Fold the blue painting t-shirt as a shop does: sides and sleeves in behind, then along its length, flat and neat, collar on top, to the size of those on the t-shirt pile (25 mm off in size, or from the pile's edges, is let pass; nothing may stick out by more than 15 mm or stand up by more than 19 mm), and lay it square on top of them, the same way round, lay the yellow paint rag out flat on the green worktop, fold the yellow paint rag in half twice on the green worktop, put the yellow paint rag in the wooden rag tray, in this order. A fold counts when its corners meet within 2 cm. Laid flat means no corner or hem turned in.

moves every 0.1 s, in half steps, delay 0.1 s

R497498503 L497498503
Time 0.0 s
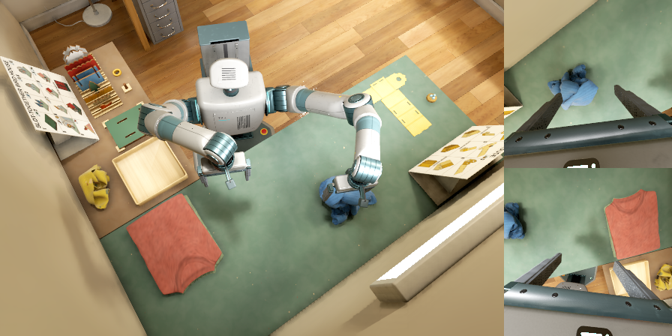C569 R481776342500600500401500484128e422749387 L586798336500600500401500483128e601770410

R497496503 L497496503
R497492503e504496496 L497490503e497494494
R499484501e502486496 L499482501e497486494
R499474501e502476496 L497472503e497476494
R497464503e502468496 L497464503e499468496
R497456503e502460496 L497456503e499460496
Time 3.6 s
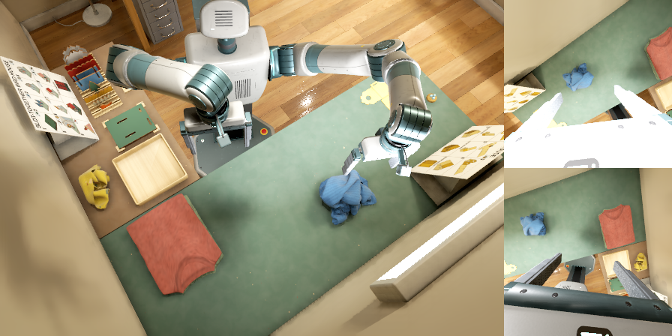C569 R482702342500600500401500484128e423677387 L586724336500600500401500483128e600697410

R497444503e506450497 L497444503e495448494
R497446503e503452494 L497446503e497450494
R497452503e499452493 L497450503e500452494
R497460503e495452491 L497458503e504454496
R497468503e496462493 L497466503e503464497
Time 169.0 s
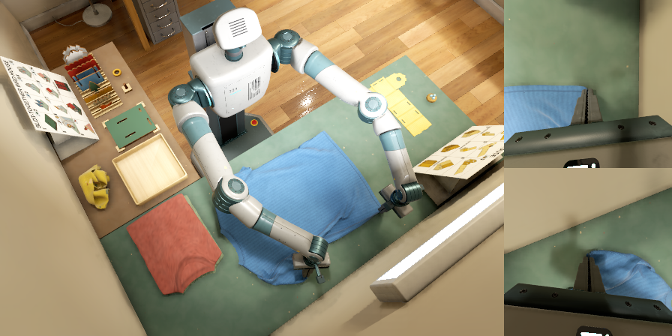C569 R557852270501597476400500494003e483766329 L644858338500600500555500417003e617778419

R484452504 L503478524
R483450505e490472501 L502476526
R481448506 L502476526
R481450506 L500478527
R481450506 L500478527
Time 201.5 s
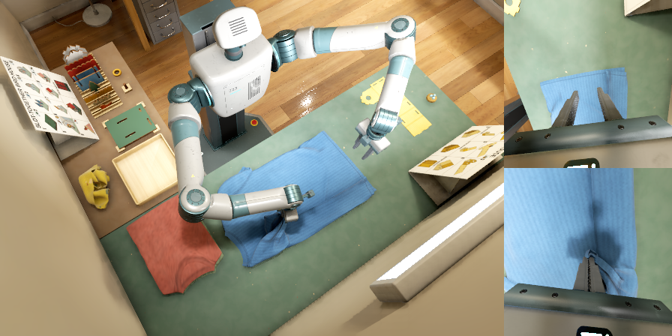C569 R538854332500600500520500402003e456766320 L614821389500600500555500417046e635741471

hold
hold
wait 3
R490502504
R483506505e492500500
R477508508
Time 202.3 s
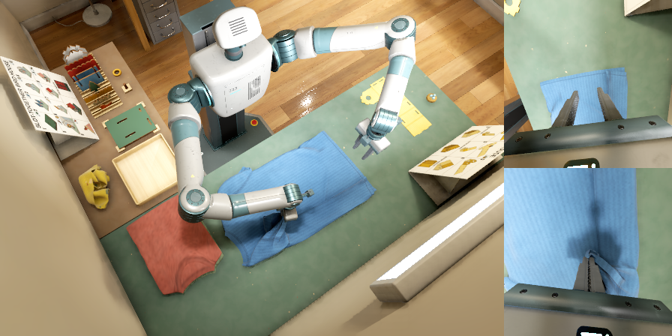C569 R536855333500600500520500402003e455766320 L615821389500600500555500417046e634741471

R477508508
R477508511
R476510509
R474510508
R476510506500500500514
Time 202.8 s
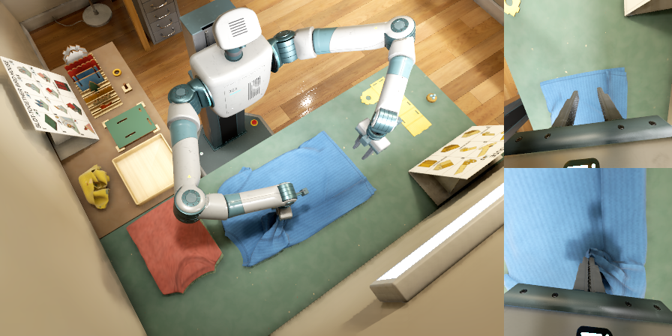C569 R532857335500600500520500402003e451767320 L614821389500600500555500417046e634741471

R483506505500500500508
R490500504500500500519
hold
R497492503500500500507
R497478506
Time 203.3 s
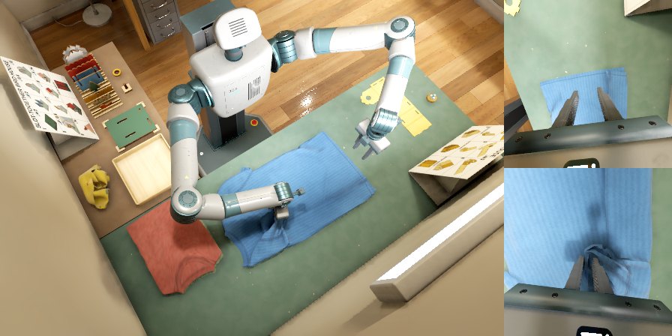C569 R530858335500600500520500402026e449767319 L614821389500600500555500417046e634741471

R495460510500500500504
R492448512
R490444510500502500500
R481444491500510500500e479468503
R471444472500520500505
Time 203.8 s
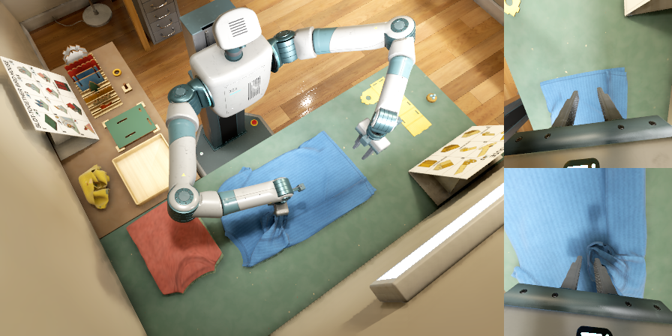C569 R528848336500600500518500402030e447762320 L614821389500600500555500417046e634741471

R463444458500528500500
R461444452500532500500
R462444451500532500500
R464444449500532500504
R464444449500532500500
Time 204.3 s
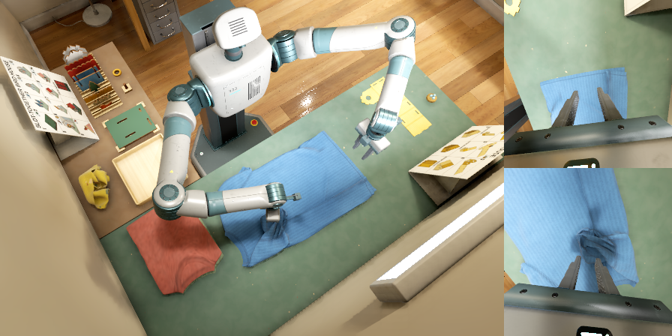C569 R520836326500600500496500400039e436756321 L614821389500600500555500417046e634741471

R462446448500532500503e463476507
R461444449500530500500
R461444449500530500500
R461444452500532500500
R462444451499532501504
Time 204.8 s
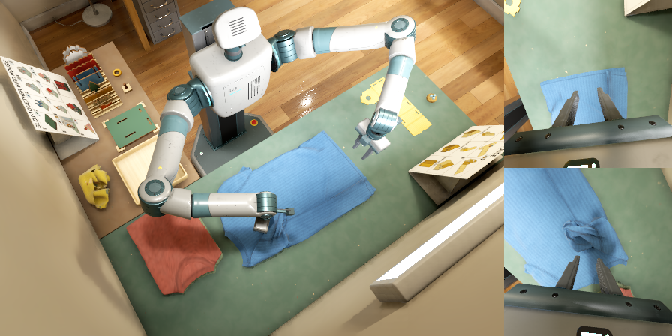C569 R512825315500600500473500404042e427751323 L614821389500600500555500417046e634741471

R463444452499532501500
R465446453499530501500
R476462468500520500500
R488478484
R496494496
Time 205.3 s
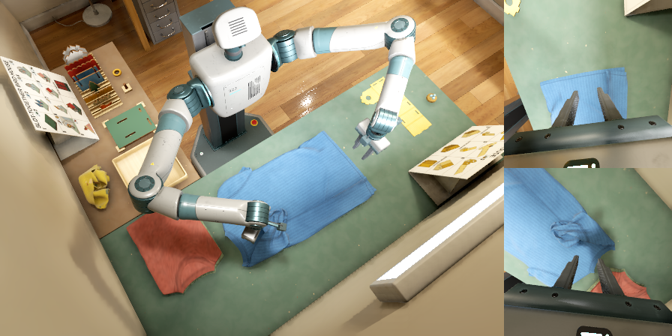C569 R506816306500600500455500410046e423748324 L614821389500600500555500417046e634741471

hold
hold
hold
R497510497500516500500e508500500
R497524491500532500503
R498534486500542500500
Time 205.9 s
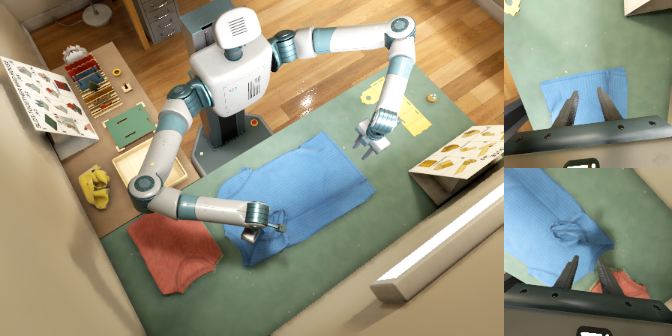C569 R506816306500600500451500413046e423748324 L614821389500600500555500417046e634741471

R498536486500544500497
R498536486500546500500
R496536487500546500500
R496534487499546501500e509510495
R498534486499544501500
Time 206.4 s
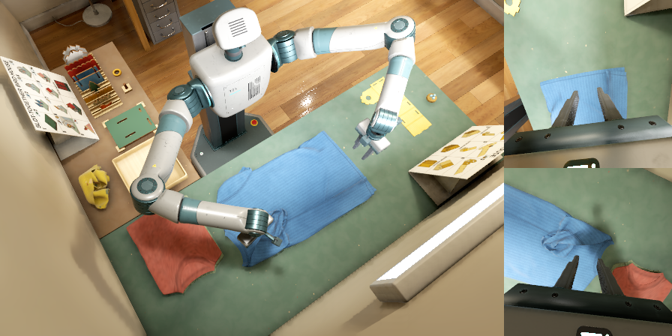C569 R506825302500600501425500434044e424751323 L614821389500600500555500417046e634741471

R499534487499544499500
R496536487500546500497
R498536486499546499507
R498534486500546500500e510510496
R498534486500544500500
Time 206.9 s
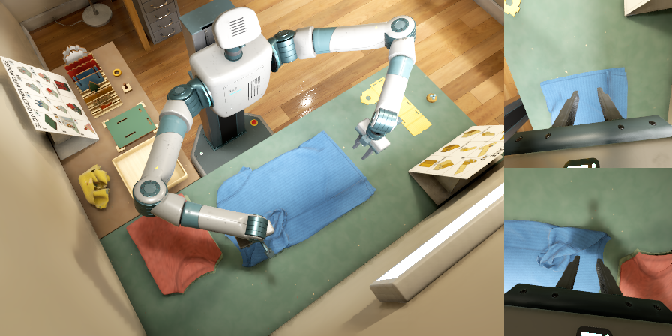C569 R505833299500600500407500463041e424754322 L614821389500600500555500417046e634741471

R498534486500544500500
R498532486499544499500
R496532484499546499503
R495534486500546500500
R496534487500546500495
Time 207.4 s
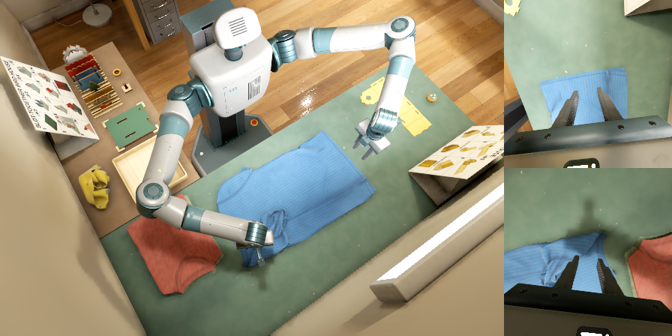C569 R505840295500600500400500496044e425757321 L614821389500600500555500417046e634741471

R499536487500544500500e516512496
R498536486497544500500
R498534486499544501500
R499534487500542500500
R499536493500530500500
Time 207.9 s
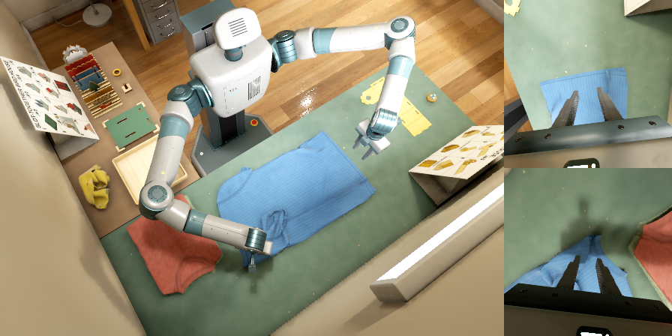C569 R505848292499600500404499529039e428759321 L614821389500600500555500417046e634741471

R500536497499516499503
R500536503
R500534503499500499495
R499534501500500500500
R500534500
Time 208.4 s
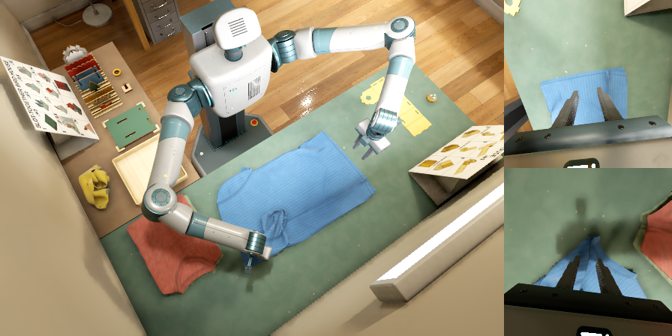C569 R505856292500600500408500538038e429764320 L614821389500600500555500417046e634741471

R500524500
hold
hold
R499498501499500499493
hold
